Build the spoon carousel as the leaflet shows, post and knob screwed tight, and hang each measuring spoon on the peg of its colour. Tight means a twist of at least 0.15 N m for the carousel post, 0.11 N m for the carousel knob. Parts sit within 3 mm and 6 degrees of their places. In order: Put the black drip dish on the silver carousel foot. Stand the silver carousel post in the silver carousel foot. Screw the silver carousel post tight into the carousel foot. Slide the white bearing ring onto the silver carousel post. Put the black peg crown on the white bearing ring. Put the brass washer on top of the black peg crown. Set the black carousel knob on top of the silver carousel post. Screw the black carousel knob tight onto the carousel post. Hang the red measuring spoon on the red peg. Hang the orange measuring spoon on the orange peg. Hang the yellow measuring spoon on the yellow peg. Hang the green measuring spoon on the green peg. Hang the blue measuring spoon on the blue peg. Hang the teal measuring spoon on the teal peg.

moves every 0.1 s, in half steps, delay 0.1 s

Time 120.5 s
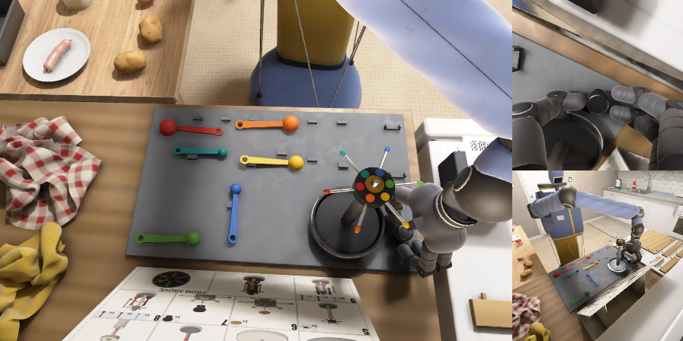C567 R564671286493600502531504405032t500473659i515527660m485527660e502560369

Rt500502500i500495500m500495500
Rt500502500i500495500m500495500
Rt500503500i500495500m500495500
Rt500504500i500495500m500495500
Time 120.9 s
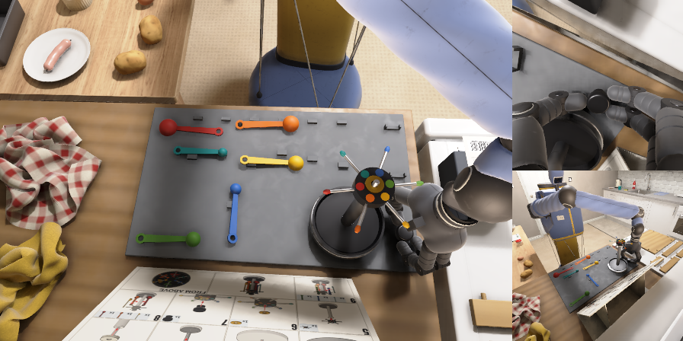C567 R564671286493600502531504405025t500475659i515522660m485522660e502560369

Rt500498500i500500499m500495500
Rt500501499i500498499m500499499
Rt500504497i500496498m500497498
Rt500507497i500495498
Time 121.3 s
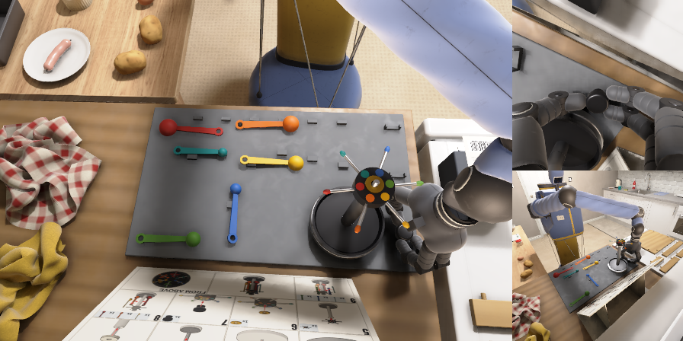C567 R564670286493600502531504405023t500474659i515521660m485520661e502560369

Rm500497498
R500494504t500506498i500495498m500495498
R503482512498496500500
R507470525496492502500e497470510
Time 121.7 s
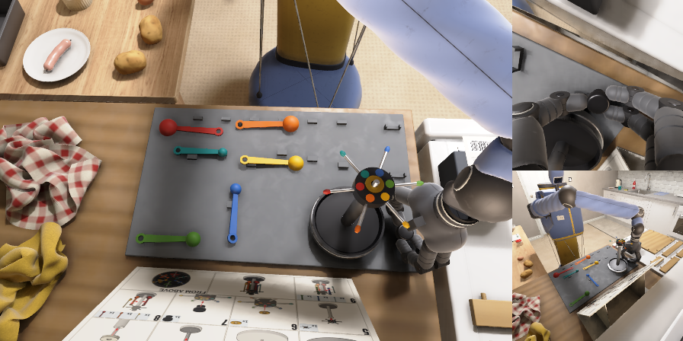C567 R564670286493600502532504405021t500476658i515520660m485519660e502560369

R515468559491482507500e482448516
R523474594485470510500e464438520
R521474612483460508500e457432525
R515472617483452508500e457428531
